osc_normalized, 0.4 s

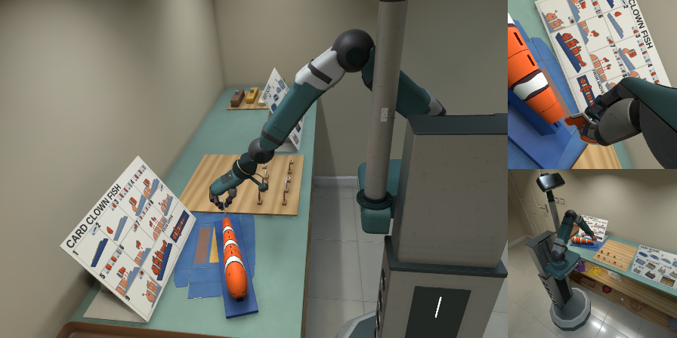R 33 614 944, 24 18 -95, -37 93 8, 0, tips 15 40 124, 24 53 125, 7 53 126. Base. Camera -859 293 1637, 83 20 -52, 17 -98 -9

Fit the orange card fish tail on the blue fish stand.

[-0.001, 0.001, -0.106, 0.000, 0.000, 0.000, 1.00, 0.000, 0.000, 0.000, 0.000, 0.000, 0.000, 0.000, 0.000, 0.000, 0.000, 0.000, 0.000]
